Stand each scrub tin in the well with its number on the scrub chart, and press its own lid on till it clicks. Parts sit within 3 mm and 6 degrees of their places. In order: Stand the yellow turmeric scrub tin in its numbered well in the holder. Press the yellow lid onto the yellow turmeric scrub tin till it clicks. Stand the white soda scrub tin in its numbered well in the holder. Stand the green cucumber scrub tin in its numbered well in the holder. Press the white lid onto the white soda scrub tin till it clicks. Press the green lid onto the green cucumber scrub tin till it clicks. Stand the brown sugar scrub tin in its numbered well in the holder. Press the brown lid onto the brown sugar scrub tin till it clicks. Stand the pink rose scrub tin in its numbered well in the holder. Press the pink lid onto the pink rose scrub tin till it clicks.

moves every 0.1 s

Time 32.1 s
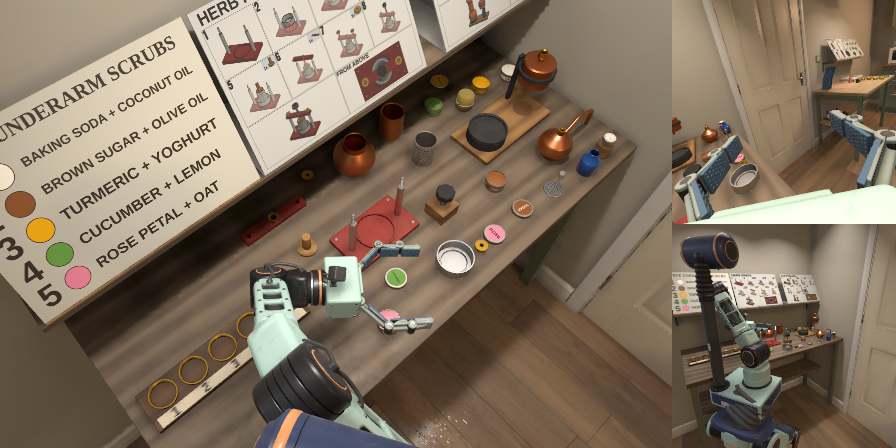C558 R541736367599508507508490401138e492673301

hold
B502499500
B507496500
B513492500
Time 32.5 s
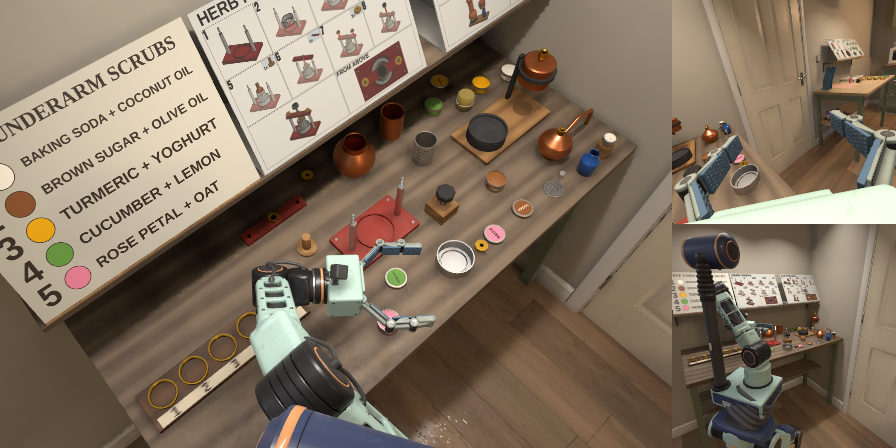C558 R543736368599508507508490401138e493673302

B520488500
B527485500
B533481500
B539478500
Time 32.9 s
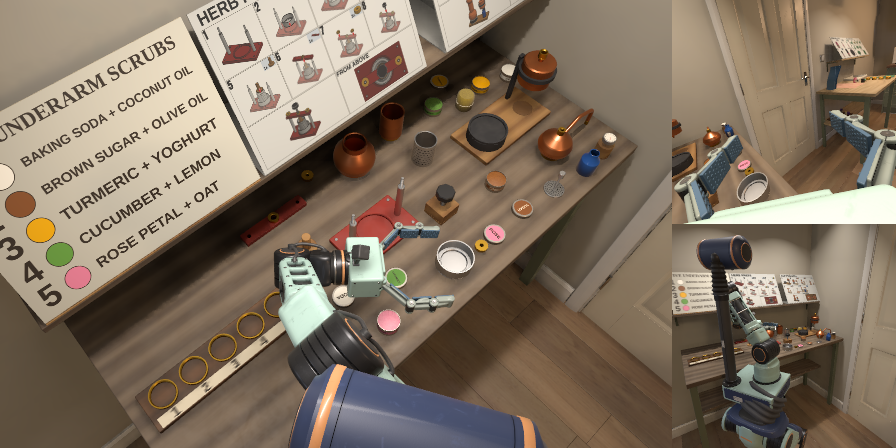C558 R553736379599508507508490401138e502673311

B544475500
B548472500
B552470501
B555468501
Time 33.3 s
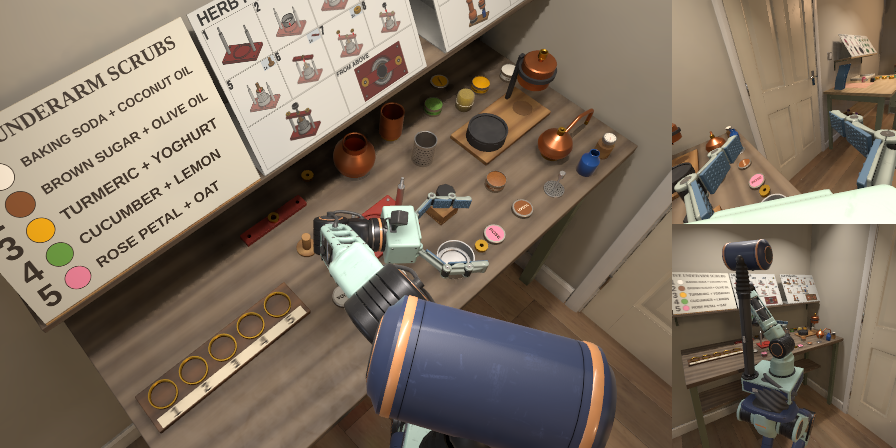C558 R571736397599508507508490401138e519673328

B558467500
B559466500
B561465500
B560465500
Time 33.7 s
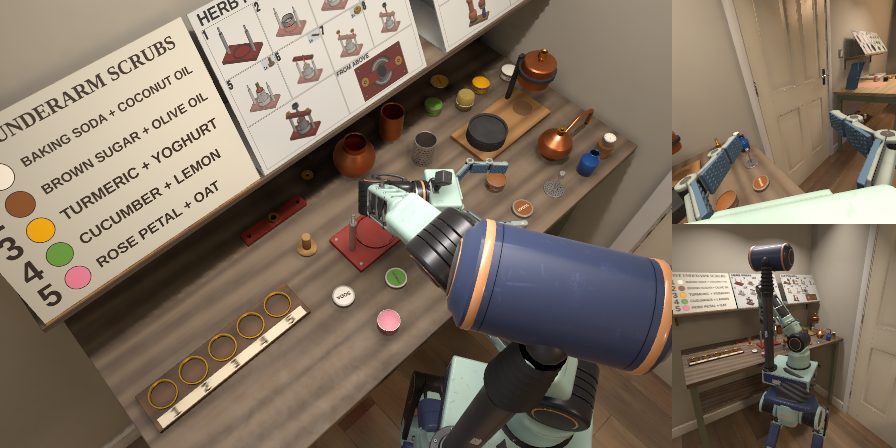C558 R592736418599508507508490401138e540673350

B560466500
B559466501
B557467501
B554469500
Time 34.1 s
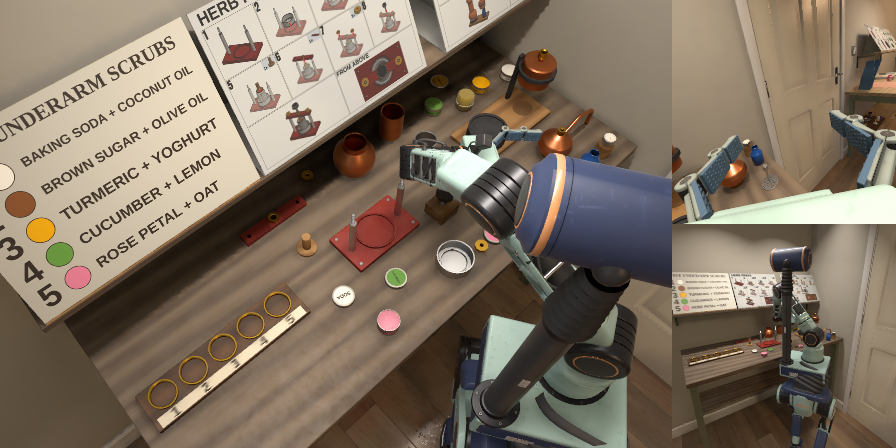C558 R613736440599509507508490401138e561673371

B550471500
B546474500
B542476500
B536479500
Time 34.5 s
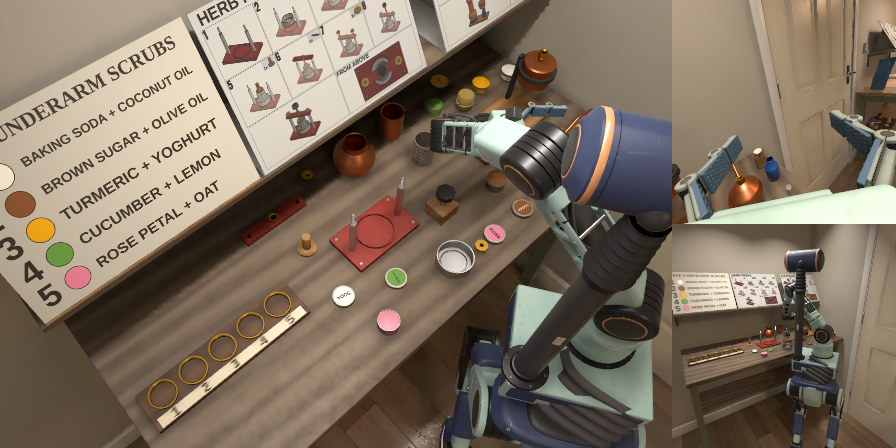C558 R629736456599508507508490401138e578673388

B531482500
B525486500
B518490500
B511494500
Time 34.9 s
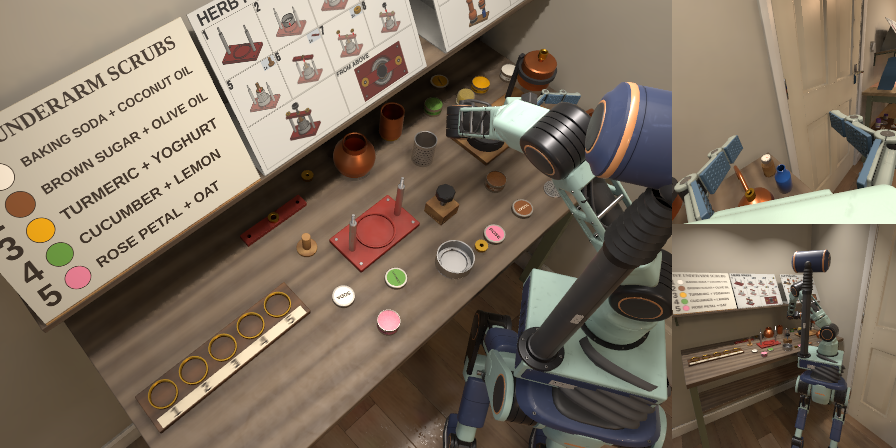C558 R637736464599508507508490401138e587673398

B505497500
hold
hold
hold
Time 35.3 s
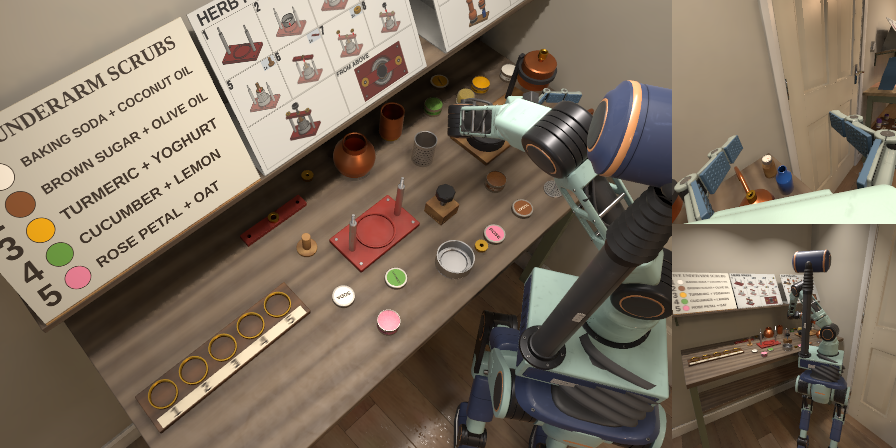C558 R637736465599508507508490401138e588673399

hold
R496502504500497502460
R490504509500494504460
R484507515500490506460
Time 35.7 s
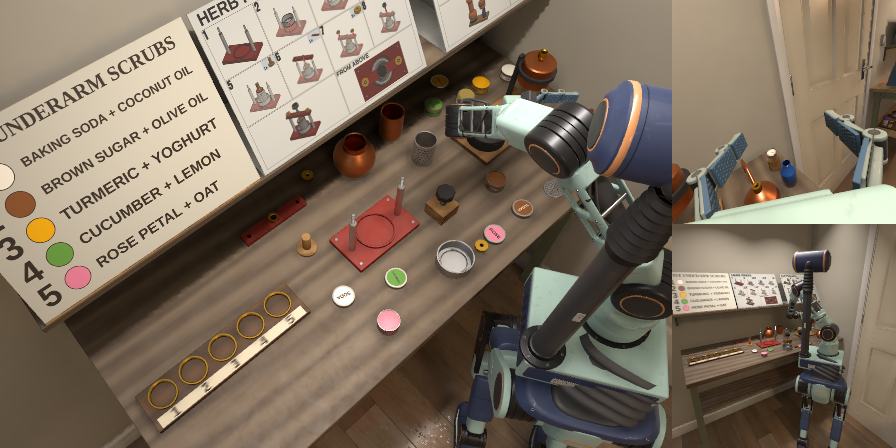C558 R635738467598512513514491401120e589672398

R479510520500487508460
R477510521500486509460
R476510522499485509463
R477511523498485509500
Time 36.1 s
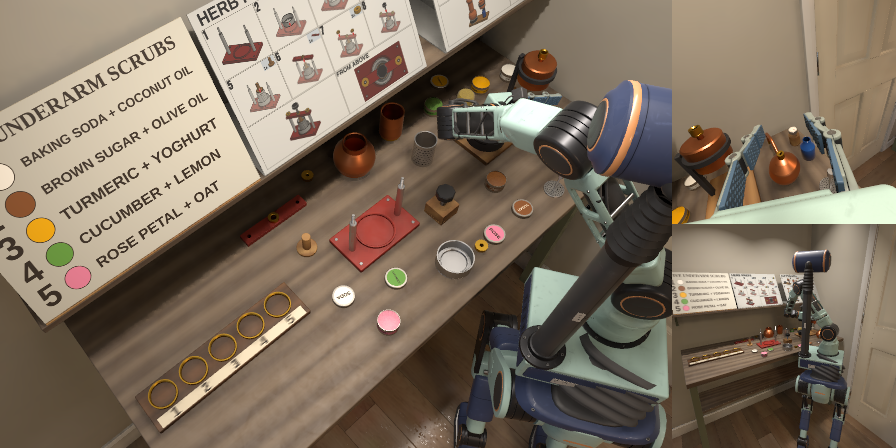C558 R625742477591525534536493407063e591669396

R477511523497485510500
R476511523497485510500
R476512523497485509500
R476512523496485509500
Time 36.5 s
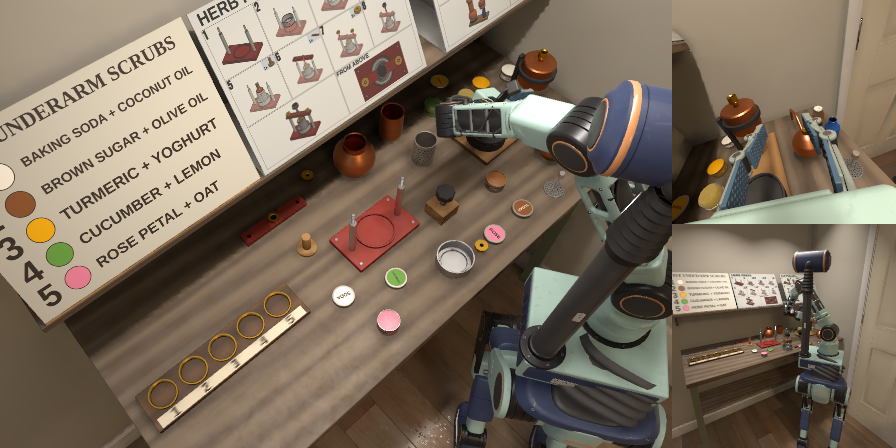C558 R614747487577539551557495418062e595666395

R476511523495484509500
R477511524495484509500
R478512525495485508500e507496501
R478512527495485508500
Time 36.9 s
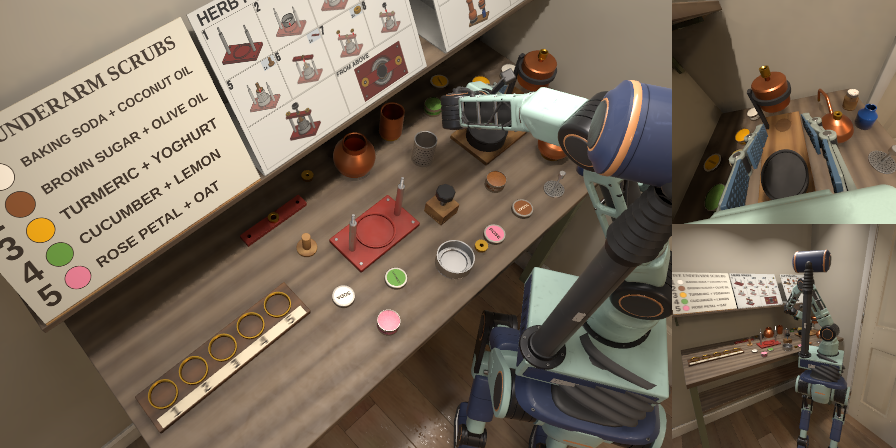C558 R604752498558552563574497433062e599664395

R479513528494484507500
R482514529494484506500
R484515532495483505500
R489518537496483504500
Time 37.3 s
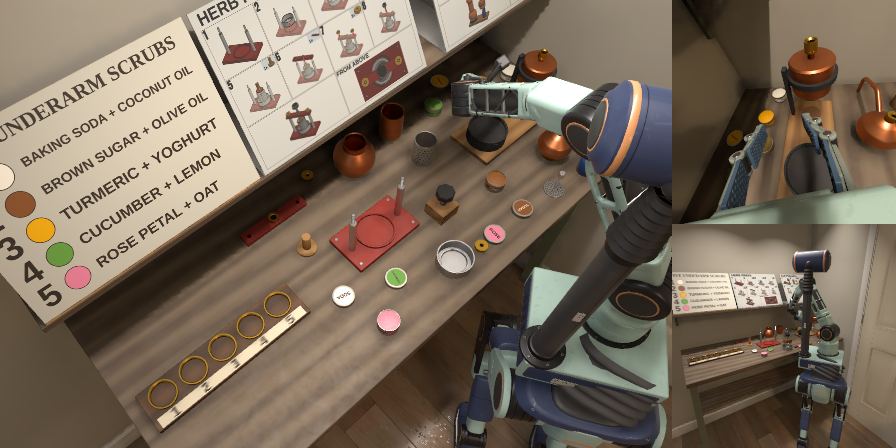C558 R596759512538561569588499453062e601664400

R494520540496483503500
R499521543497484502500
R504520544498486502500
R508518540499489501500
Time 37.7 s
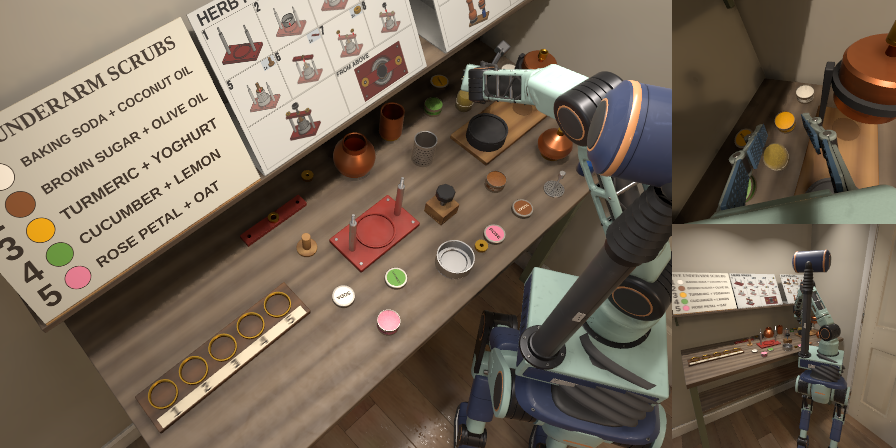C558 R597768531521566573596500473062e602669412

R509514531500493501500
R506510520501496501500
R505506512501497500500
R503502506
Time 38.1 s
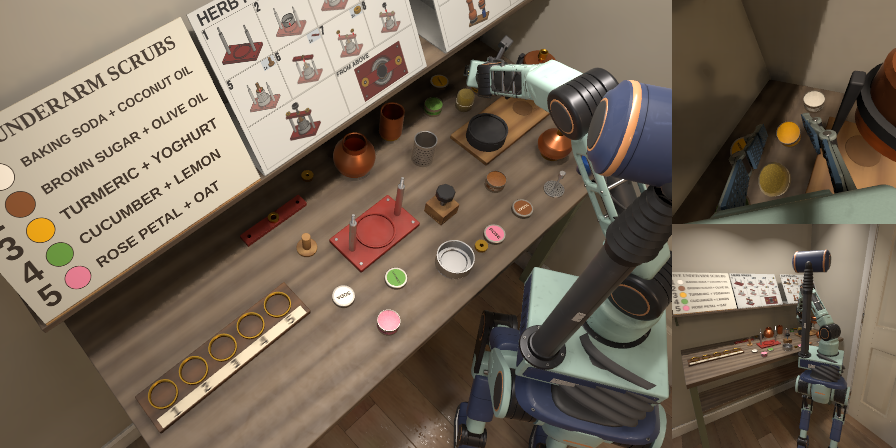C558 R599772539516565574598500479062e602674418

hold
hold
hold
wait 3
R501506504
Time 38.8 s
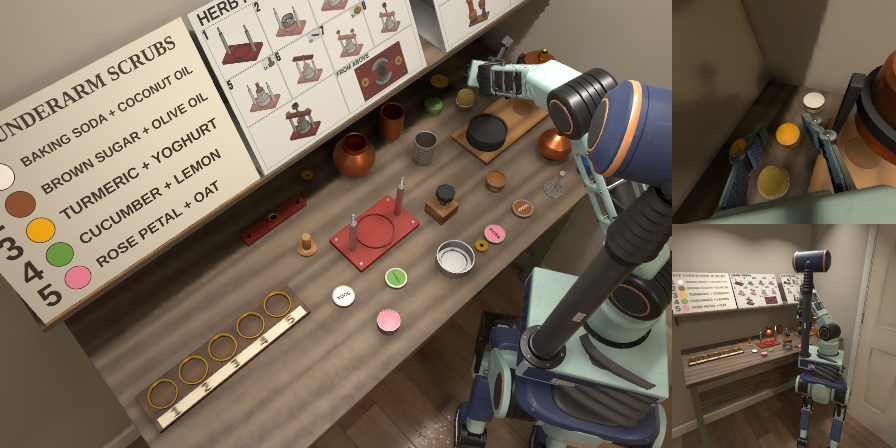C558 R599772539516565574598500479062e602674419

R502513507
R502520508
R501522506
R500518504e485515504
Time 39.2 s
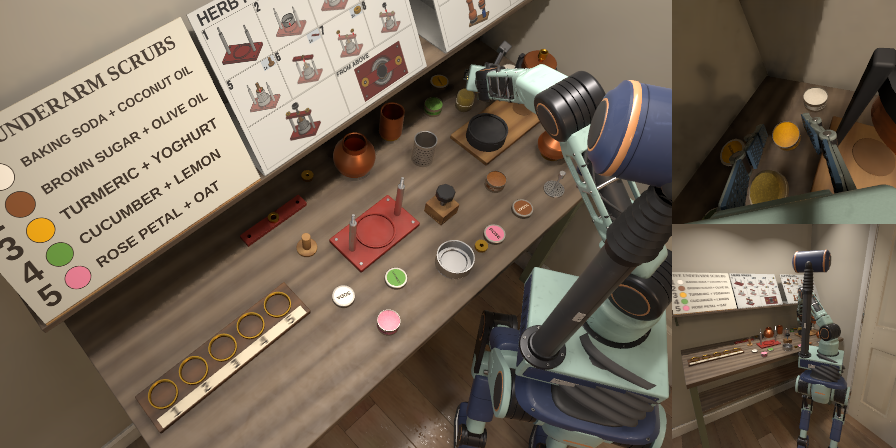C558 R600779542516565574598500479062e598680422

R500512501e488511501
R500506500e493506500
R500503500500500500478e496503500
R500501500e498501500
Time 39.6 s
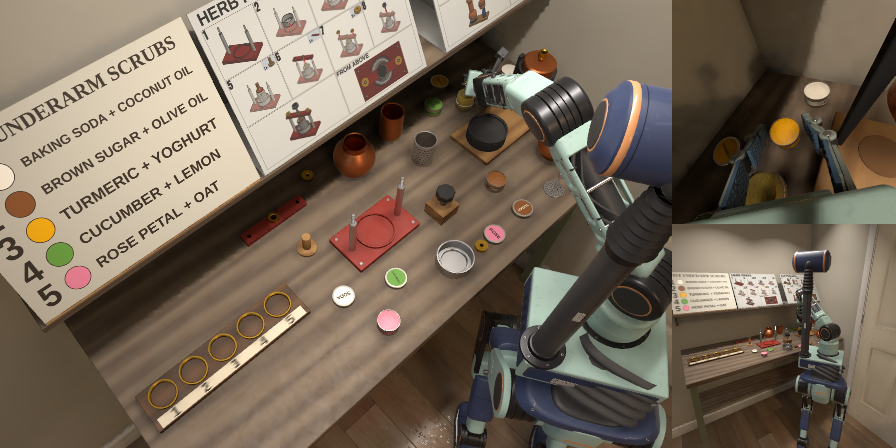C558 R600783542516565574598500479060e594683423

R500501500e499501500
hold
hold
hold
R500500500500500500494
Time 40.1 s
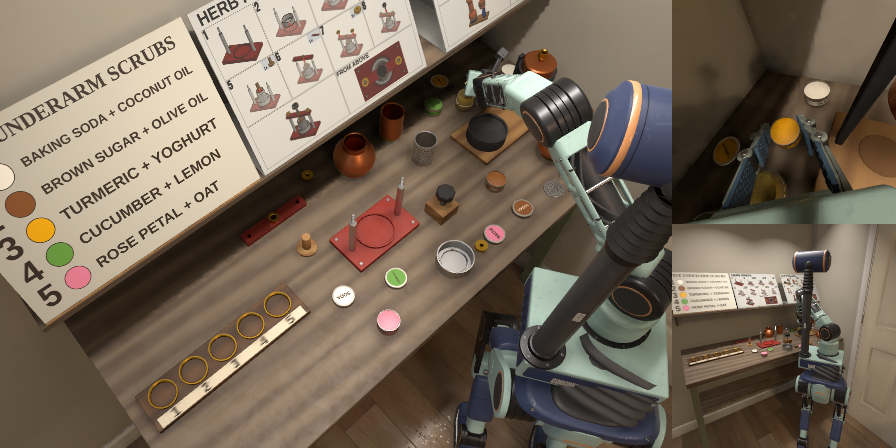C558 R600783542516565574598500479046e594683423

R500495500
R500489500
R500480500
R500477499
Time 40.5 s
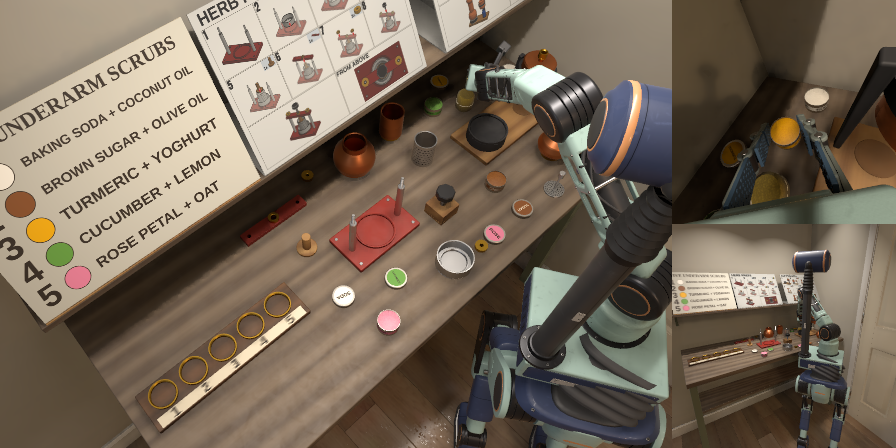C558 R600777542516565574598500479046e598680422

R500480497
R500486497
R500492498
hold
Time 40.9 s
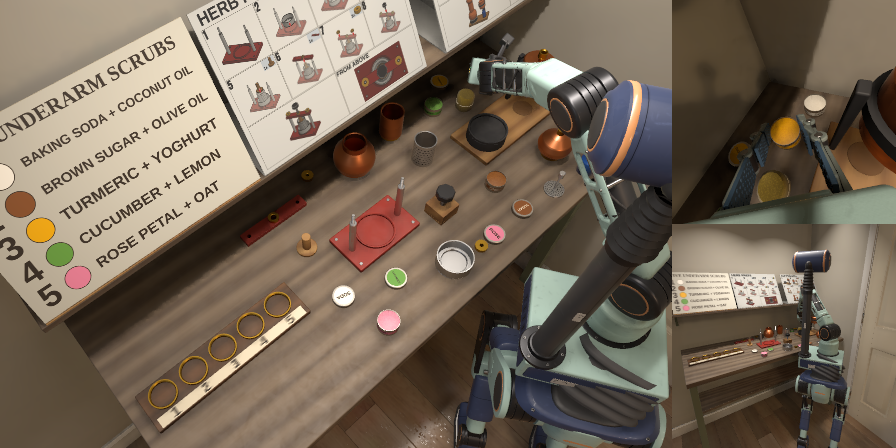C558 R600772541516565574598500479046e603675420

hold
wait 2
Re512497506
Re522495510
R501500501e523496511
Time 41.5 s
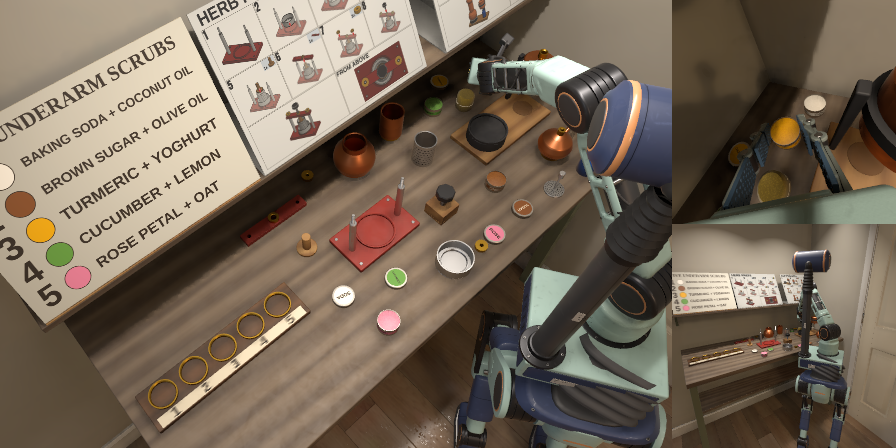C558 R600772541516565574598500479046e607674422

Re522498510
R499500500500500501500e523498510
Re523499511
Re523500511
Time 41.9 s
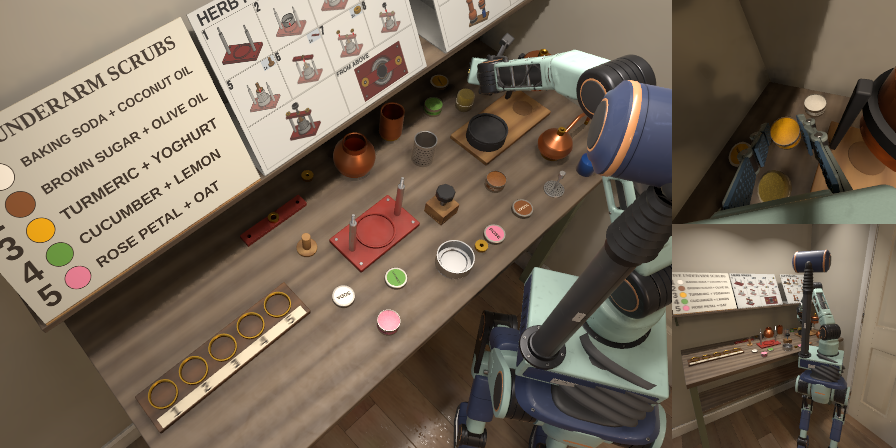C558 R600772541516565574598500479046e617673427

Re523502511
Re523503511
Re524504512
Re524505512
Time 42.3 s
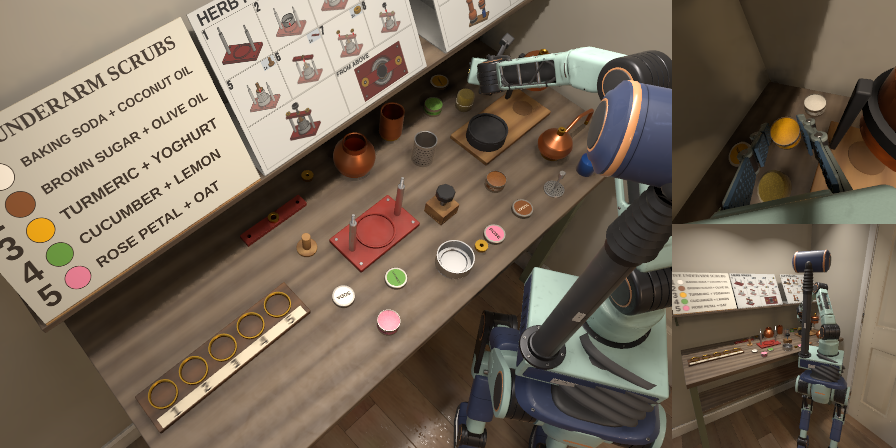C558 R600772541516565574598500479046e627674432

Re524507512
Re524509512
Re525511513
R500498498500499500500e522508509
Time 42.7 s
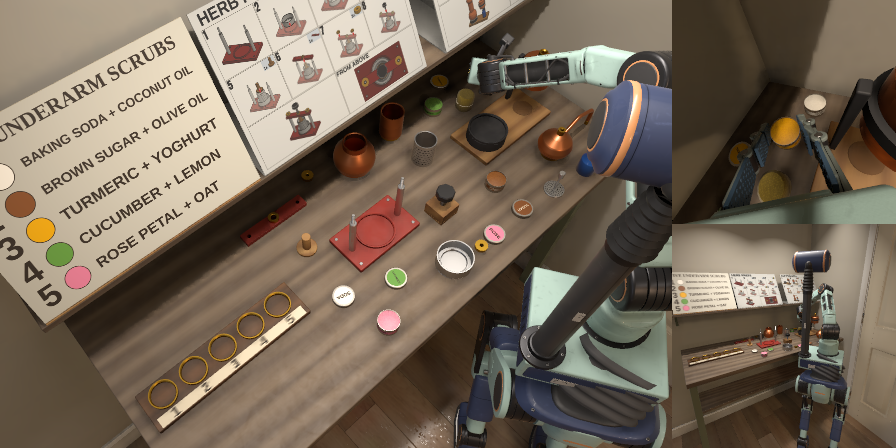C558 R600772541516565574598500479046e638678437

R498492491500498500500e513497498
R495486483500496500500
R492482478500493500500
R490480475499491500500
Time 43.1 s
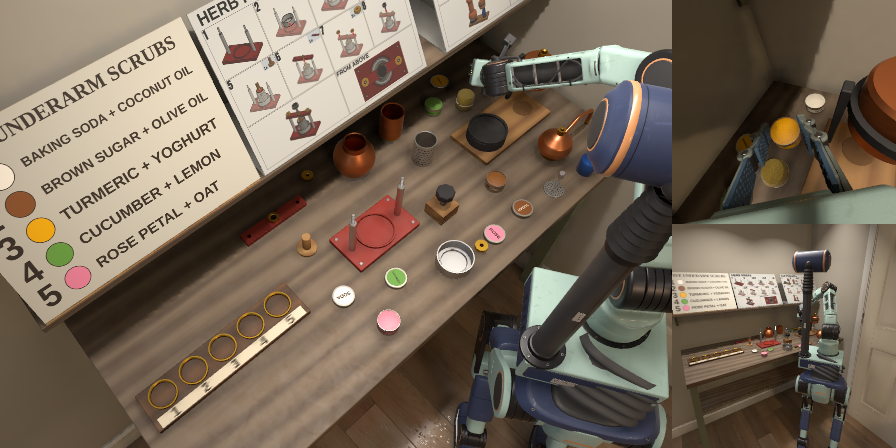C558 R598767535511565575599500485046e643673433

R485475470499487500500
R478474465500483500500
R473478460500482500500
R469482458499482500500e502479464
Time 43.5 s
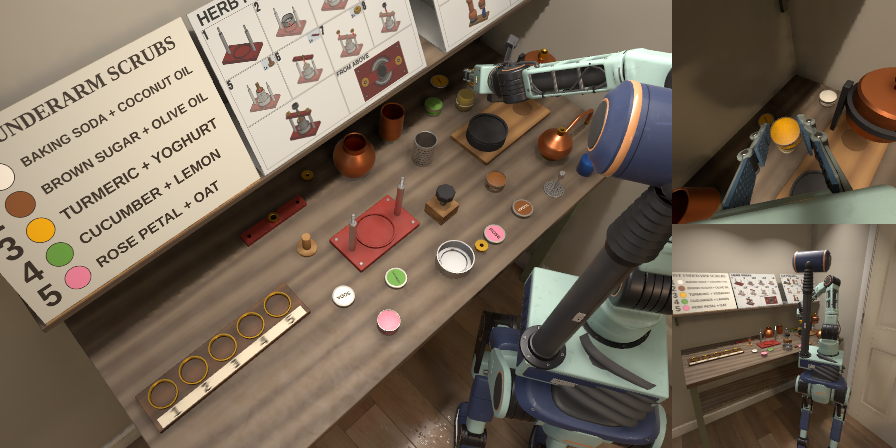C558 R589756520493565576600501509046e645662417

R467485457499483500500e500483467
R466488458500484500500
R465490458500484500500
R464491457499484500500
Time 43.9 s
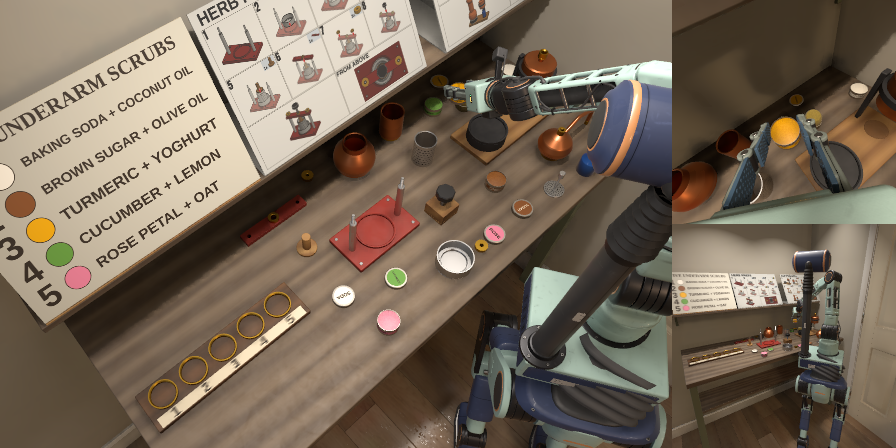C558 R574750501474565572594500534046e644655402

R464492457499484500500
R464492458500485500500
R464492458500486500500
R463491458500486500500
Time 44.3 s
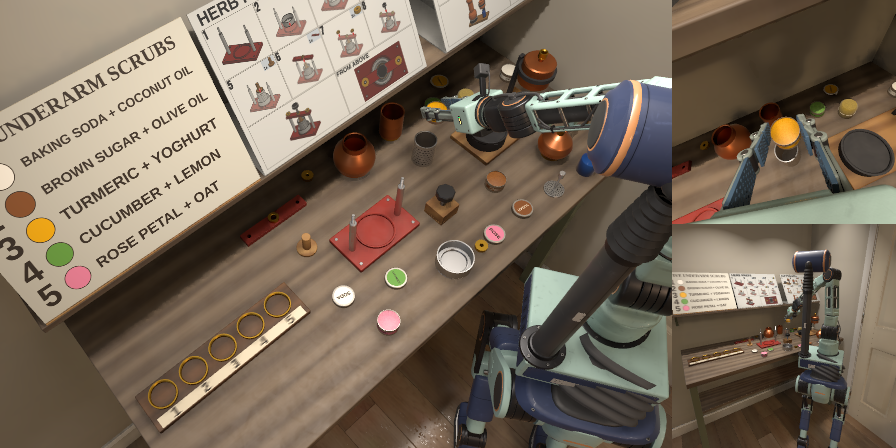C558 R559747483459565564584500554046e640651390

R462491458499486500500
R463492460499487500500
R463492460500487501500
R464491460500487501500e499499492
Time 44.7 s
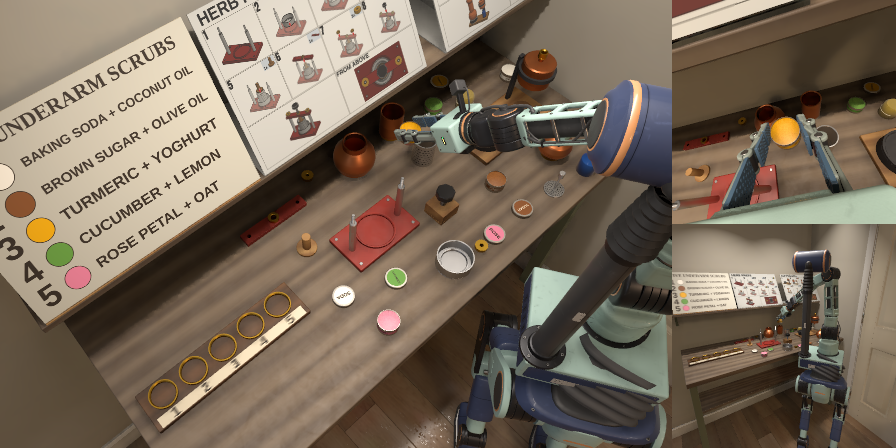C558 R542743465447565554572500570046e637650381

R463491458500487500500e502500500
R463492460500488500500e503501508
R462493459499488500500e502502516
R462494460499488500500e500503521
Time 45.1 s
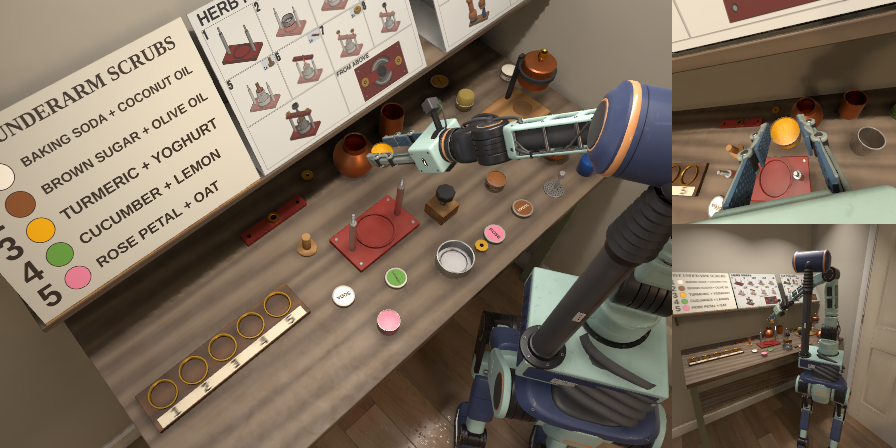C558 R526739446438566544558500582046e638650384

R462496460500489501500e496505524
R463497459500489501500e490505522
R463498459500489500500e486506521
R463500460500490500500e482509524
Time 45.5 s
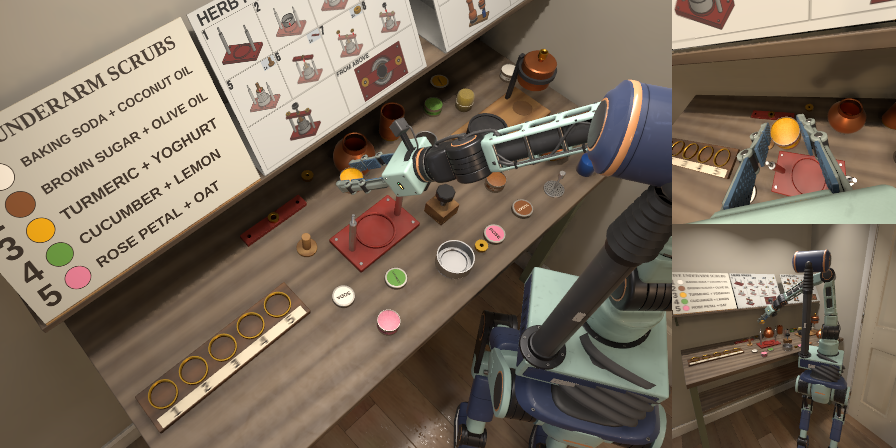C558 R509738428432566533543500590046e633652394

R463504460500491501500e477511524
R463506459500491501500e473512523
R464508460500491501500
R464511460499492500500
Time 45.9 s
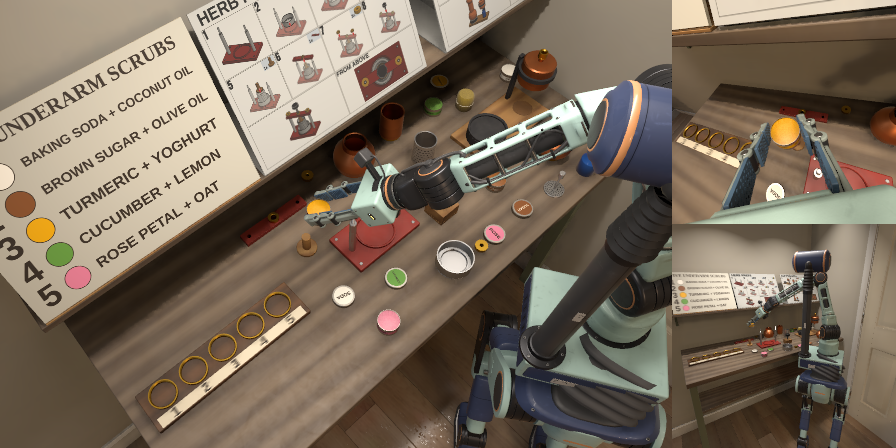C558 R492740411428565523531500595046e621658404

R465513460499492500500
R465515461500493501500
R465517461500493501500
R465519461500493501500
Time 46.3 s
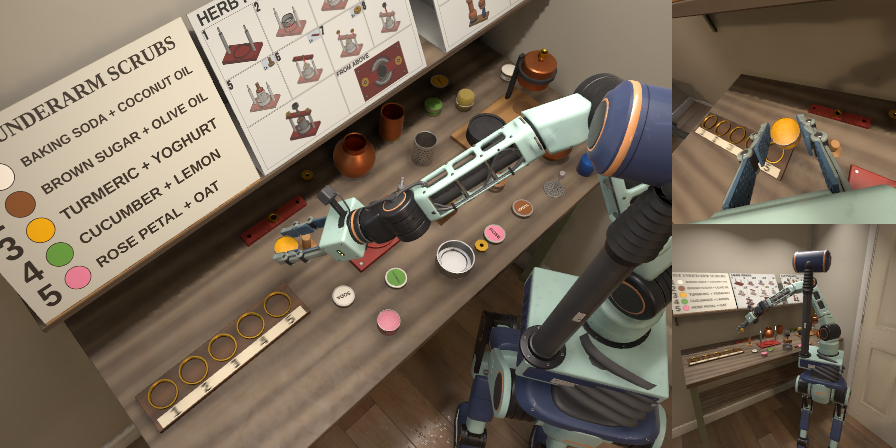C558 R476747393426566515520500598046e604667409

R466519463500494501500e461525501
R467519464500494501500e461527499
R467521463500494501500
R467524464500494501500
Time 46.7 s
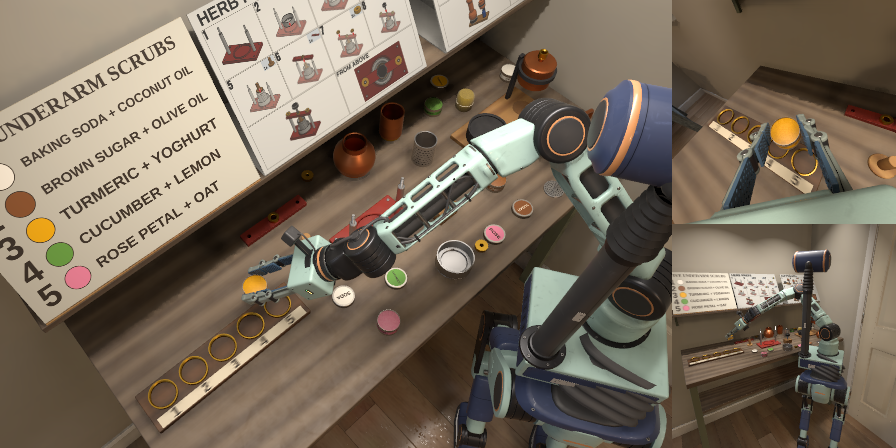C558 R461757376425566508511500599046e586679407

R467527465500494501500
R470527468499495501500
R475523473499495501500
R480518479500496501500e480525491
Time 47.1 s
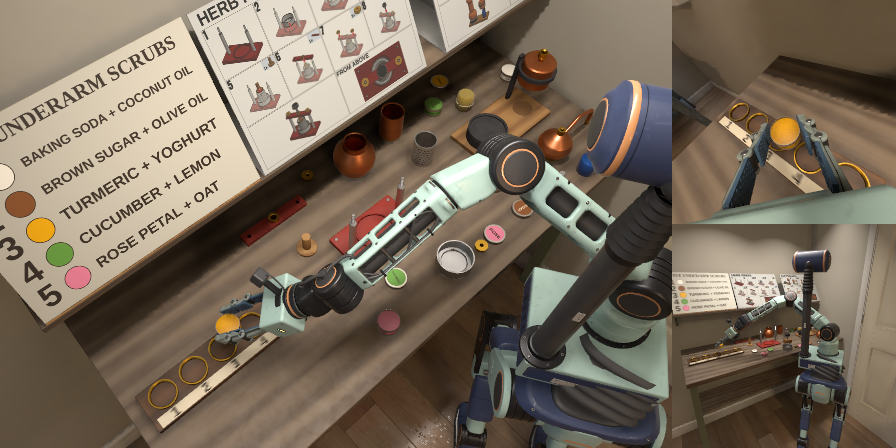C558 R448769362425566502503500600046e572692401

R486511488500498501500
R493505494
R498500498
R499500500500499500500
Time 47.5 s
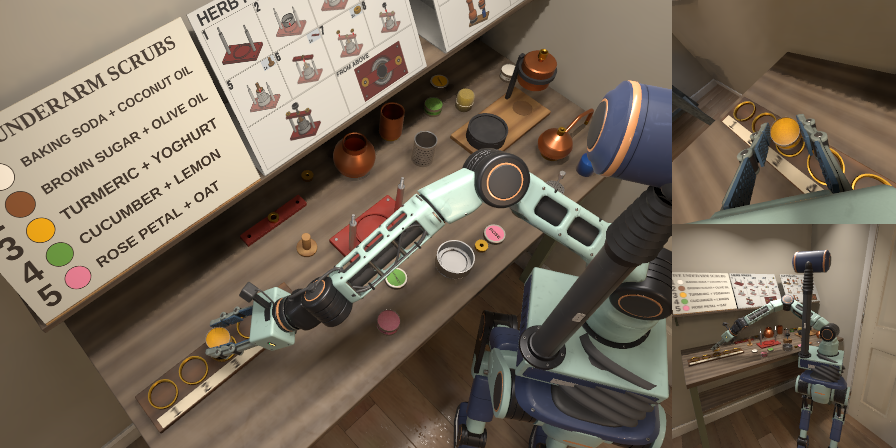C558 R444772358424565501501500600046e568697399

hold
hold
hold
hold
hold
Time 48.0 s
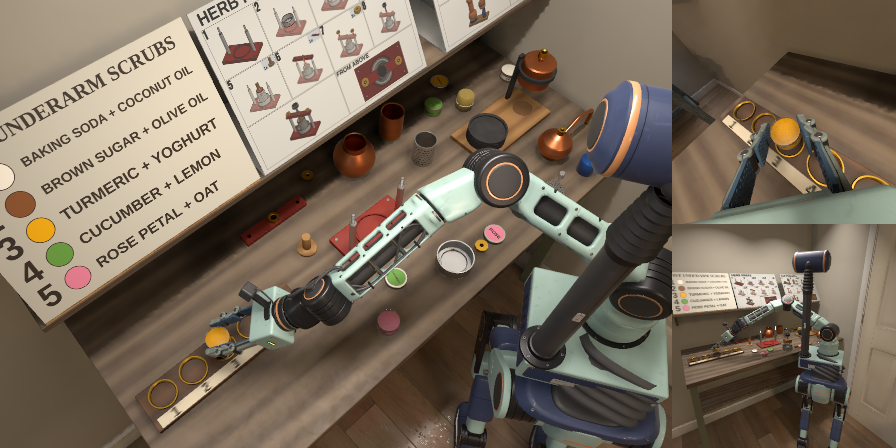C558 R444772358424565500501500600046e568697399

R501508500
R501515500
R500516499
R500511500
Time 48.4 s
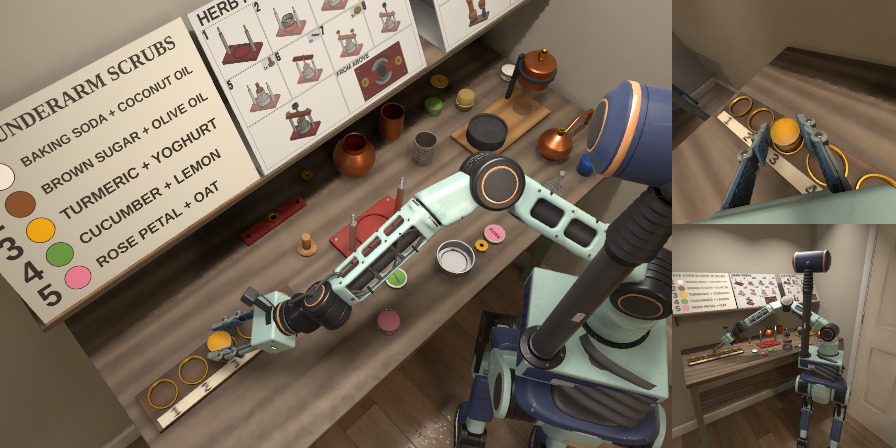C558 R444778358424565500501500600046e567699399

R500509500
R500508500500500500514
R500508500500500499509
hold
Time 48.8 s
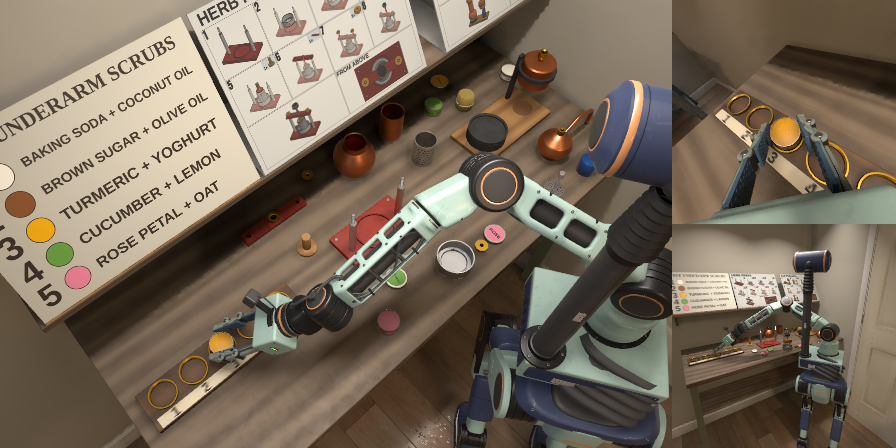C558 R445779358424565500501500600046e566700399

hold
R499505500
hold
hold
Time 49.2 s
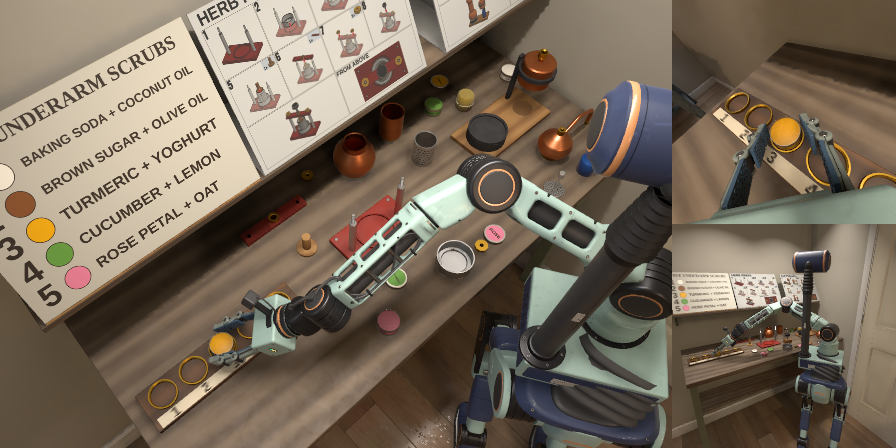C558 R444780358424565500501500600055e566700399

hold
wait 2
R500489500
R501477501
R506463506500501500500e513480505
